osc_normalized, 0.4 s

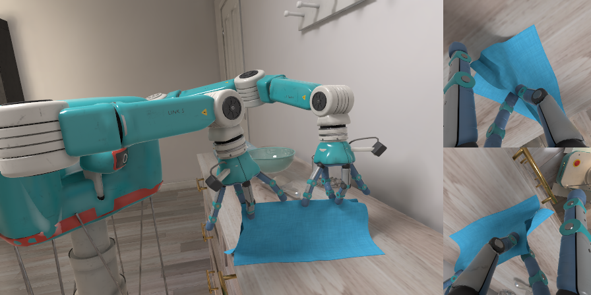R 489 84 967, 12 16 -98, -79 61 0, 0, tips 0 -5 125, 84 0 118, 0 8 125, -77 0 121. L 613 251 954, 7 -11 -99, 81 -57 12, 0, tips 0 6 125, 84 0 118, 0 -7 124, -79 0 121. Camera 788 -381 1215, -59 78 -20, 80 59 -9

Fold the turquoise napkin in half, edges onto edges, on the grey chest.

[0.311, -0.176, 0.179, 0.009, -0.002, 0.074, 1.00, 0.000, 0.000, 0.000, 0.000, 0.000, 0.000, 0.000, 0.000, 0.000, 0.000, 0.000, 0.000, 0.277, -0.145, 0.233, -0.025, -0.139, 0.043, 1.00, 0.000, 0.000, 0.000, 0.020, 0.000, -0.006, 0.000, 0.000, 0.000, 0.006, 0.000, -0.001]
